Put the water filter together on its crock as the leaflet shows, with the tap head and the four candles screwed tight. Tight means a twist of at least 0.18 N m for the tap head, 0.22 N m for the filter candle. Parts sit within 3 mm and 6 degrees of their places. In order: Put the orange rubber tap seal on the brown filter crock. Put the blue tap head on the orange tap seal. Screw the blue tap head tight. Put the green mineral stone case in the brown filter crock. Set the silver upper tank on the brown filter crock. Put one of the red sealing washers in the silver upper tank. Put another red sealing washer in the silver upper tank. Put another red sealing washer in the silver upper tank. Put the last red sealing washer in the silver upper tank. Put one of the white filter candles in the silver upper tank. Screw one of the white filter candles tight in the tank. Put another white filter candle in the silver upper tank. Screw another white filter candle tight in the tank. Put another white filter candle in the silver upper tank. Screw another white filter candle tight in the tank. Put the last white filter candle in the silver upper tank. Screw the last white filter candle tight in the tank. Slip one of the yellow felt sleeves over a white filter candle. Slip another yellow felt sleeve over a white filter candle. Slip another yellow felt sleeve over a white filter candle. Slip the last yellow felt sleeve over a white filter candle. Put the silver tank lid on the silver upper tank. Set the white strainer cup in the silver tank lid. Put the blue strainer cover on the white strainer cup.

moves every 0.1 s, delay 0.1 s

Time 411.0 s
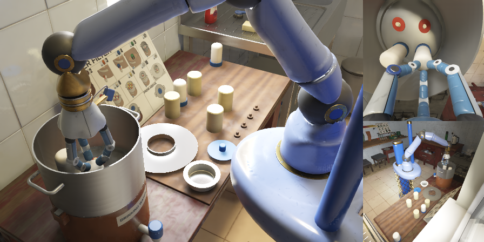C538 R451630385500600501561501421016t500485647i514508647m487508647e527542400

R500500500500459500500e498500508
R500500500500471500500e499501505
R500500500500484500500e500501502
hold
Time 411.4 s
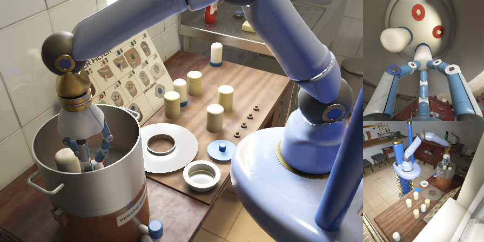C538 R451630385500600501593500464016t500485647i514508647m487508647e526542403

hold
R501502500
R501505500
R500506501
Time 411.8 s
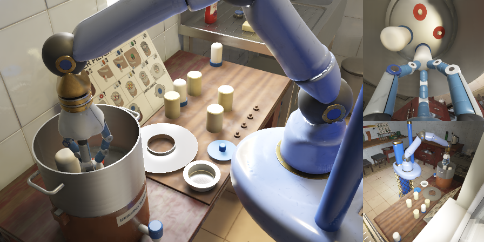C538 R451630385500600501594500466016t500485647i514508647m487508647e526542403

R500505501500502500500t500499500
R500505501500511499500
R500505501500522499500m499499500
R500505501500536500500t500499500
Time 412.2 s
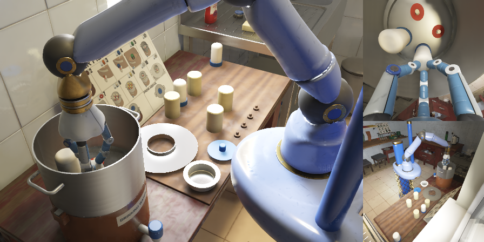C538 R451631385500600500589500455016t500485646i514508647m487509646e526542403

R500505501500547500500m499499501
R500505501500552499500
R500506501500552499500m499498501
R500506501501552499500
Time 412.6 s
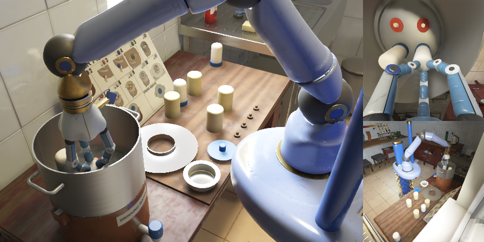C538 R451631385500600500541500409016t500484646i514508646m487509646e527542400

R500506502501553499500e500502486
R500506502501552499500e500501486
R501506501501552499500i499501500m498497501e500502488
R501506502500552499500e500502489
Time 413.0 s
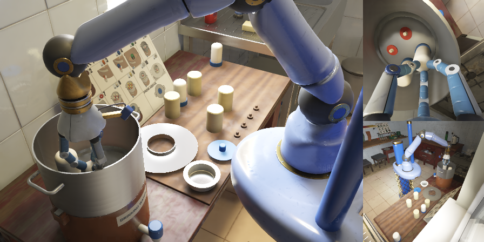C538 R452631384500600500465500406016t500484646i514508646m487510646e527542395

R501505502500553499500m498496501e500503488
R502505501501553499500
R502504501501552499500
R502504501500552499500m498495501
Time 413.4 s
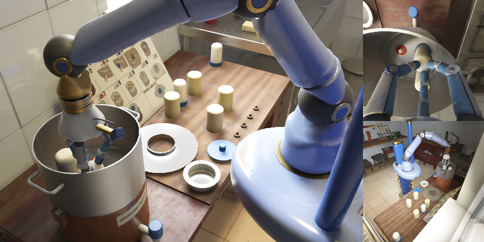C538 R452631384499600500409500459017t500484646i514509646m486510646e528542390

R502504501500552499500i499499500
R502504500500552499500m498495501
R502505500500551499500m497495501
R502505500499552499500i498498500m497494501e499506486
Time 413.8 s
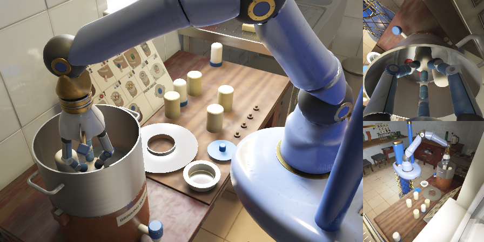C538 R451631384500600500406499535017t500484646i514509647m487509647e529543386

R501505500499552499500
R501505499500552499500i498498500
R501505499500551499500i498498500
R501505498500553499500m497497501
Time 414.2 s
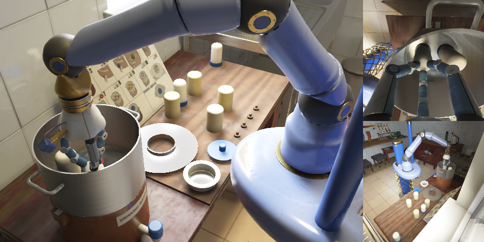C538 R451631384500600500457500591016t500484646i514508647m487506647e529545381

R501505498500552499500
R501505497500552500500m497498500
R501505497500552500500i499499499m497498500e500508484
R500505497499552500500m497499501e499509483
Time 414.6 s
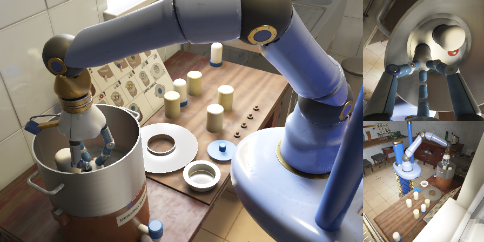C538 R450631385500600500534500594016t500484646i514507647m486506647e529547376

R500505498499550500500i499500499m498499501
R500505498500542500500
R500505498500529500500m498499501
R500504499500516500500i498501500
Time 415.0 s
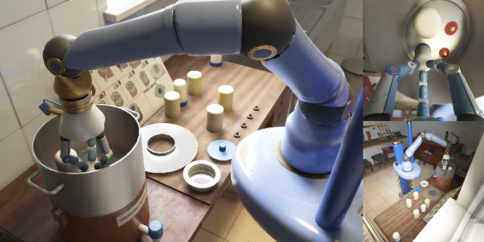C538 R451631385500600500585500553016t500484646i515507646m486507646e529550371

hold
R499504499i497501500
hold
Ri497501500m498500501
R500502498
R500500498i497502499
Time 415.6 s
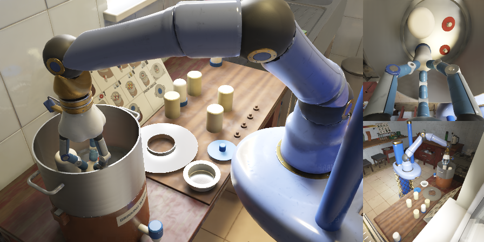C538 R451631385500600500589500545016t500484646i514507647m485507646e529551370

R500498499i497502499m499500501
R500496500500498500500
R500496500500489500500i500499500m502501499
R500499500500478500500i502499500
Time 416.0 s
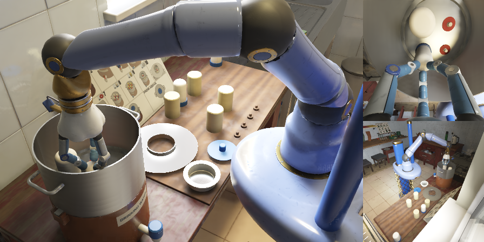C538 R450630384500600500589500546017t500484646i512509646m484507648e529550370

R500500500500465500500
R501500500499454500500
R500500500499450500500e500494511
R500500500500449500500e499496509
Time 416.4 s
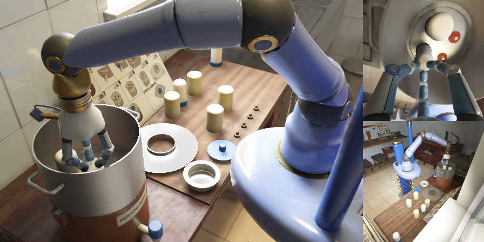C538 R451630384500600500555500583016t500484646i513508646m486508646e529548374

R500500500500449500500
R501500500500449500500
R500500500500448500500
R500500500500449500500
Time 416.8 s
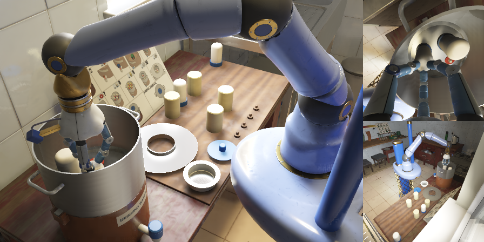C538 R451630384500600500481500598016t500484646i514508646m486508646e529546379

R500500501500448500500
R500500501500449500500
R500500500500449499500e498499509
R500500500500449499500e498499508
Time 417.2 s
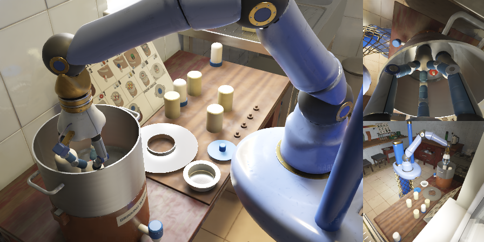C538 R451630384500600500417500556016t500484646i514508646m486508646e529544384

R500500500499448500500e499498510
R500500501499450500500e499498510
R500499501500449500500
R500499500500448500500
